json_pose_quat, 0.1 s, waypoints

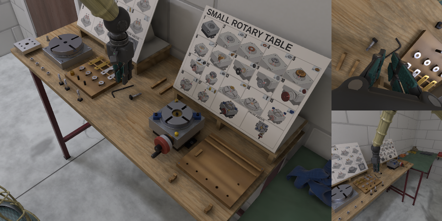R 752 -250 929, 0 0 -100, -23 97 0, 18. Base. Camera 181 -946 1650, 53 45 -71, 65 -76 0
{"arm": {"position": [0.752, -0.250, 0.929], "rotation": [0.001, 0.118, -0.993, -0.002], "gripper": 0.018}, "base": [0.000, 0.000, 0.000]}

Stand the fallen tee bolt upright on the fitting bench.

{"arm": {"position": [0.755, -0.256, 0.934], "rotation": [0.001, 0.234, -0.972, -0.002]}}
